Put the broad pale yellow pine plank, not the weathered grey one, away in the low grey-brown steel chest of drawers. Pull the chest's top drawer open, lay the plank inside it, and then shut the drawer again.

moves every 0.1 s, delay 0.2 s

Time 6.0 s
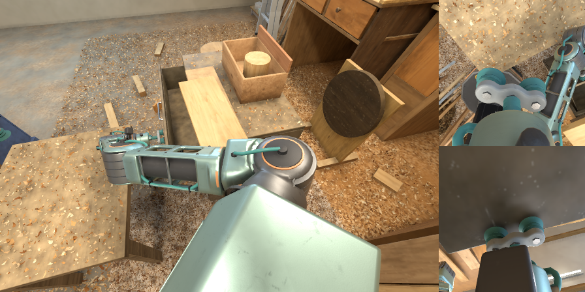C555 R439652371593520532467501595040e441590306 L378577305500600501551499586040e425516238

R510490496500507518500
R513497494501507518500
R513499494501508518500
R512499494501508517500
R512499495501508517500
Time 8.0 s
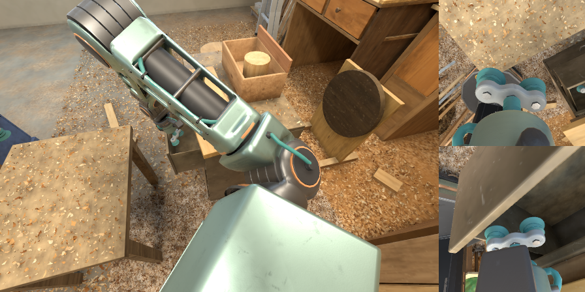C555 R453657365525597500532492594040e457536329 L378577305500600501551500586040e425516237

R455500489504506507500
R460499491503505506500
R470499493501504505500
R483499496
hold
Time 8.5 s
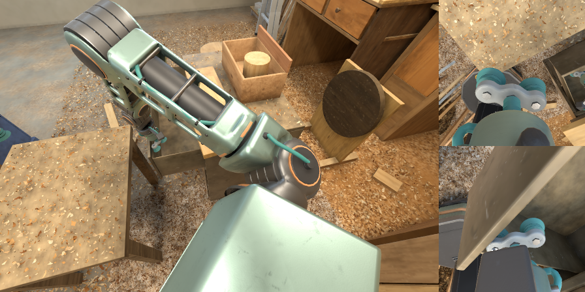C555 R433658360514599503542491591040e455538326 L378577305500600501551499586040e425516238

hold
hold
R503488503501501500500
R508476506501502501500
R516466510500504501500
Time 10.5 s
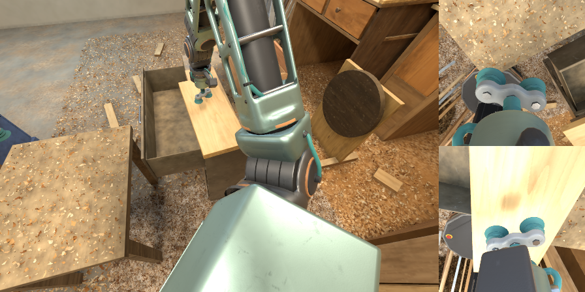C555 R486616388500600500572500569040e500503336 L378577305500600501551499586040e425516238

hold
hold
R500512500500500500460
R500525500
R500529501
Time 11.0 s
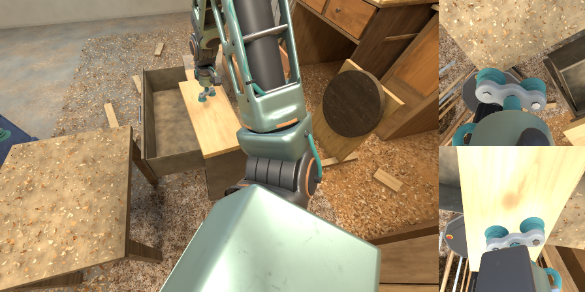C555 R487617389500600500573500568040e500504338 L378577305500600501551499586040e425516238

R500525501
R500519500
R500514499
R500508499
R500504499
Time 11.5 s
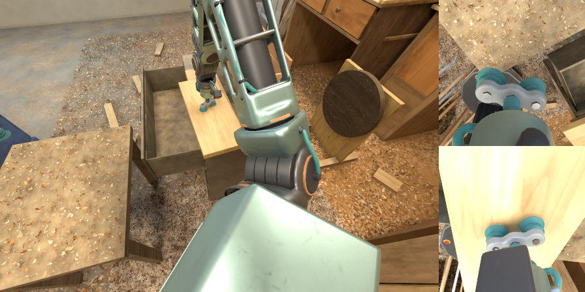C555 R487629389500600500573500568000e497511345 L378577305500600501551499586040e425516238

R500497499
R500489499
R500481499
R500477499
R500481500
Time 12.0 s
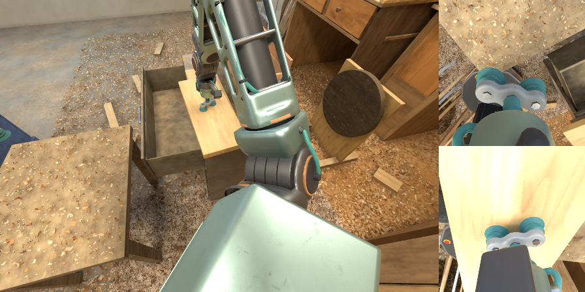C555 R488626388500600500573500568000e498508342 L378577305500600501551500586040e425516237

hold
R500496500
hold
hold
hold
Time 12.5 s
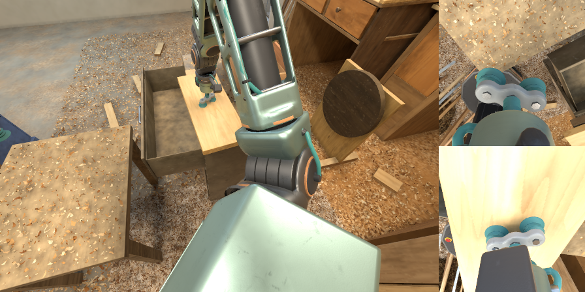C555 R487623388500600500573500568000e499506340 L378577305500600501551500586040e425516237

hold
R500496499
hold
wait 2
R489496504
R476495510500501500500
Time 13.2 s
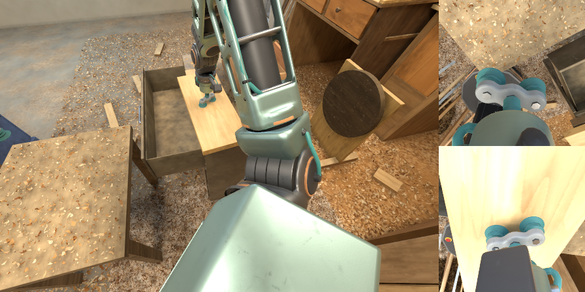C555 R487622388500600500573500568000e499506340 L378577305500600501551500586040e425516238

R463495516500502500500
R454495519501502500500
R450494521501501500500
R449494521501501501500
R448494521501502501500
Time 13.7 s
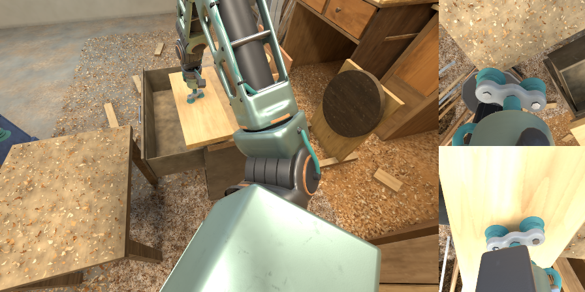C555 R470622395500600500576500566000e491513343 L378577305500600501551500586040e425516237

R449495521501502501500
R453503520502501501500
R458515518502501501500
R474532511
R490545505
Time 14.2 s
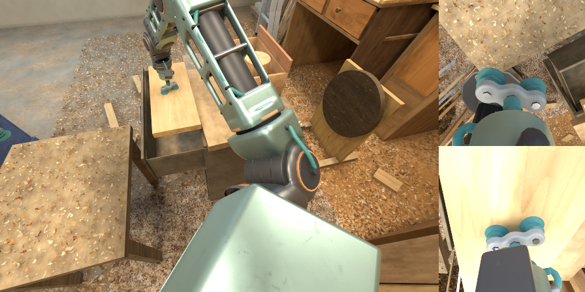C555 R441625407500600500578500562000e480529350 L378577305500600501551499586040e425516238

R498551501
R501552500
R504551501
R506550501
R507548501
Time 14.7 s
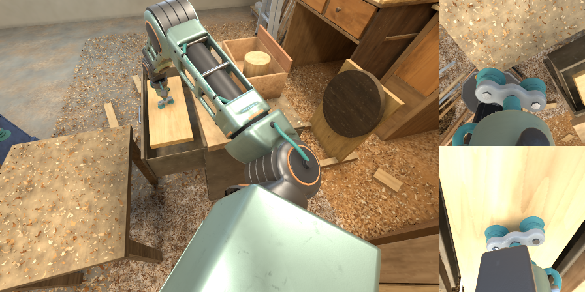C555 R439650409500600501578500562000e475549356 L378577305500600501551499586040e425516237

R508547501
R509546502
R508544502
R507534501
R505523501
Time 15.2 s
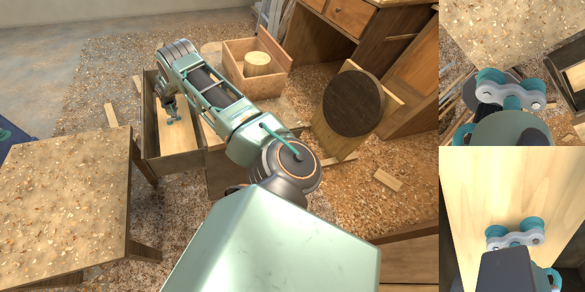C555 R442678410500600501578500562000e474572360 L378577305500600501551499586040e425516237

R502515501
R501511500
R500505500
hold
hold
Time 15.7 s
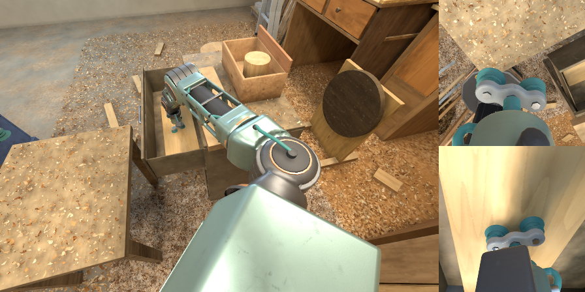C555 R444690410500600500578500562000e475582360 L378577305500600501551499586040e425516238

hold
R500499500501500500530
R500495500
R500489500
R499480499
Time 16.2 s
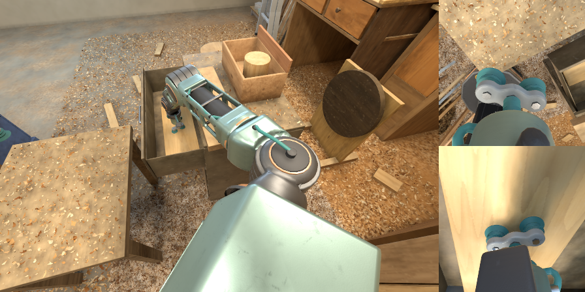C555 R444689410500600500578500562040e475582360 L378577305500600501551500586040e425516237

R495470494499499499500
R489460491499498498500
R482454487499498497500
R477453483499497496500
R475453481499497496500
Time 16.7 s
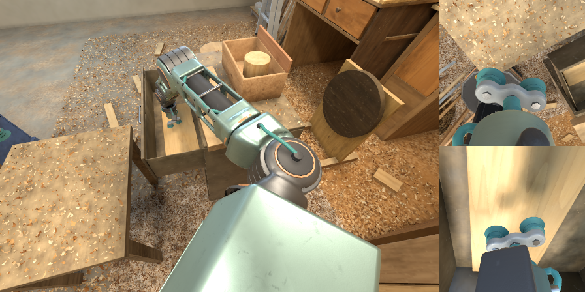C555 R439672407502600500577499564040e472565358 L378577305500600501551500586040e425516238

R474455480500497496500
R472457478500496496500
R469460475501496496500
R466468471503496495500
R463478467505496494500
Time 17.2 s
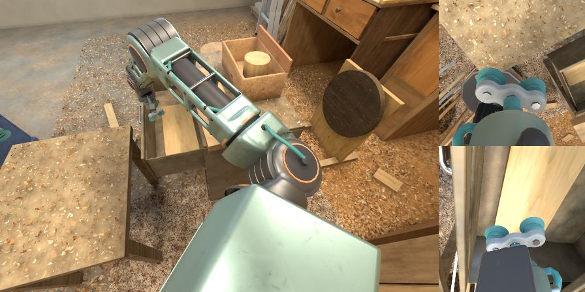C555 R424649395508600501572493569040e464548346 L378577305500600501551500586040e425516238

R462492464506495494500
R464506462507494494500
R472523463507495493500
R484534467506496492500
R505533479503498492500
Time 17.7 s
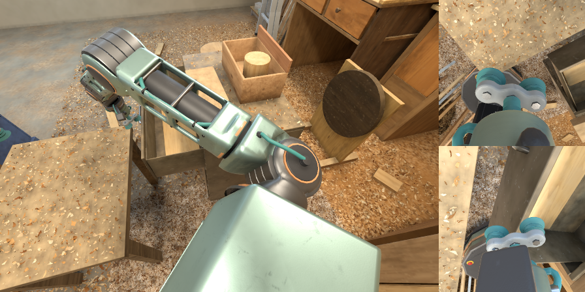C555 R406648376519597513564477574040e450551328 L378577305500600501551499586040e425516238

R524526491501500492500
R539515502500501491500
R549506509500502489500
R553501513500503490500
R552500513500503491500 L501499500
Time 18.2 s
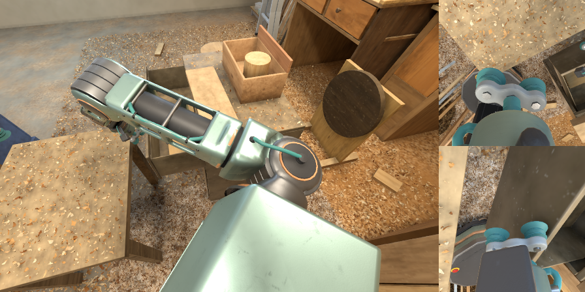C555 R422659373537591517557463573040e447556323 L378577305500600501551499586040e425516238

R551500513499503490500
R550500513499503490500
R550500513500503491500
R549500512500503492500
R546500511500503494500 L501500500
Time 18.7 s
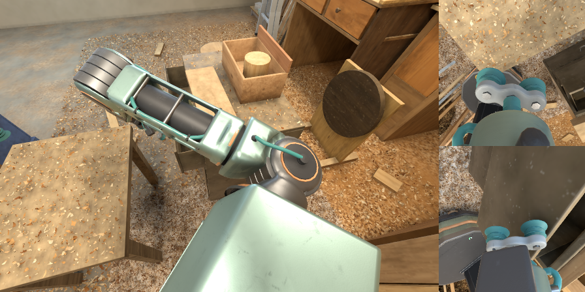C555 R446659379552584514554455571040e449554326 L378577305500600501551499586040e425516238

R540500510500502496500
R530500507
R522499506500500499500
R518500504499500499500 L500499500
R516500504
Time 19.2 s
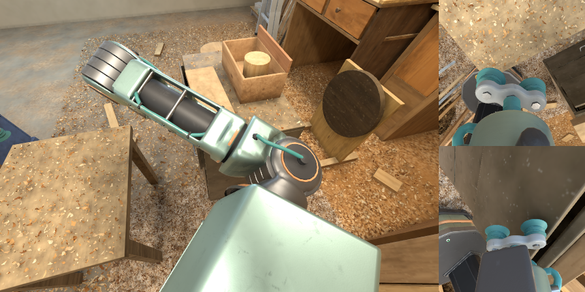C555 R464659384558581513552451570040e451553330 L378577305500600501551499586040e425516238

R510500503
hold
R503499501
hold
R501500500
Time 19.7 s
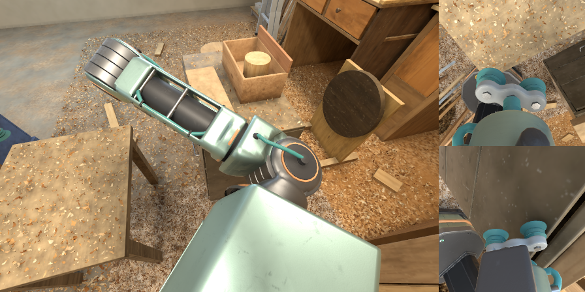C555 R468659385559580513552451570040e452552331 L378577305500600501551499586040e425516238

R492499496501500501500
R480498492501498502500
R467497488500497503500
R460497485500497503500
R465498486501497502500 L500500500
R475498491501498502500
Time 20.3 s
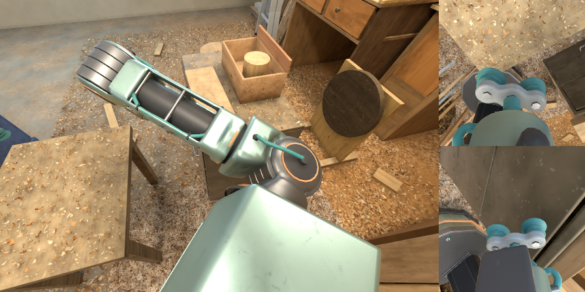C555 R454658379555582516550452572040e449552326 L378577305500600501550499586040e425516238

R487499495500499501500 L501500500
hold
R500500500
hold
hold
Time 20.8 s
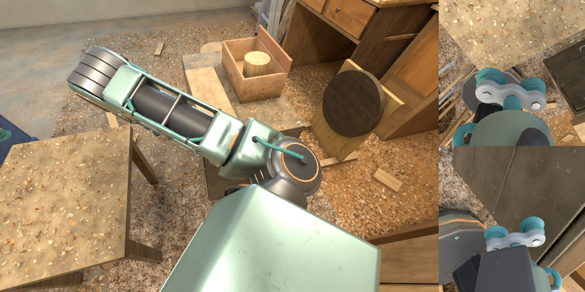C555 R449658377554582517550452572040e448552323 L378577305500600501551499586040e425516238

hold
hold
hold
hold
hold
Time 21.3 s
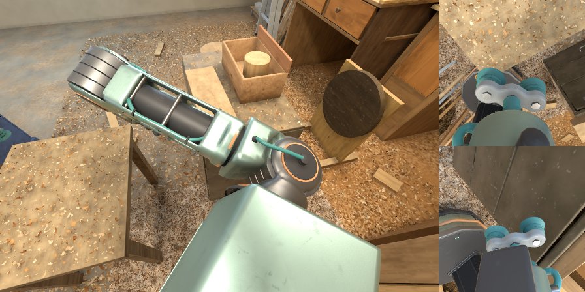C555 R449658377554582517550452572040e448552323 L378577305500600501551499586040e425516238

hold
hold
hold
hold
hold
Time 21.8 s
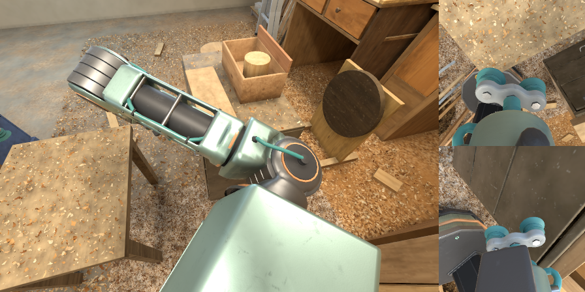C555 R449658377554582517550452572040e448552323 L378577305500600501551499586040e425516238

done
